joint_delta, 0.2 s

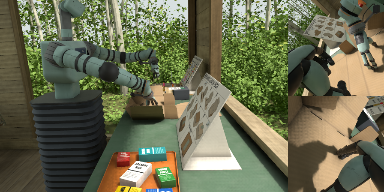R joints 70 37 -87 86 84 -33 9, 485 -15 13, 2 3 -100, 42 91 3, 81, tips 13 -11 102, 18 89 104, 3 89 105. L joints 57 55 -46 95 114 -62 -15, 518 126 182, 9 -18 -98, -32 93 -20, 24, tips 14 -15 89, 13 -67 91, 5 -36 63. Torso joints 311. Base. Camera 556 -1359 434, -8 97 -24, 100 7 -6

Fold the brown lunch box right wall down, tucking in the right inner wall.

R496492492485508493496491t501505500i500500500m500475501 L552456469418505434462502t500502501i500500500m500500499 B500500500
